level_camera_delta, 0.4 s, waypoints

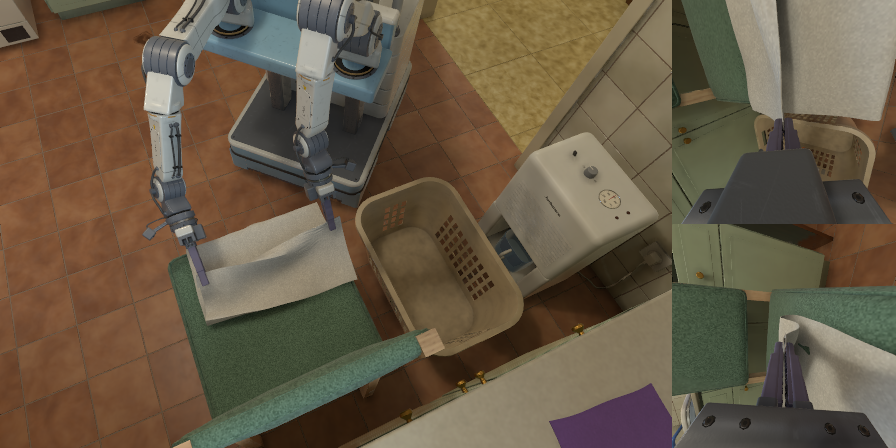R -278 1049 350, 37 42 -83, -17 91 38, 3. L 31 1040 506, 22 86 -46, -35 51 79, 2. Camera 1606, 4 90 44, 100 -4 0

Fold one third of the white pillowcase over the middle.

R494537513506500503513 L490550515479501493514
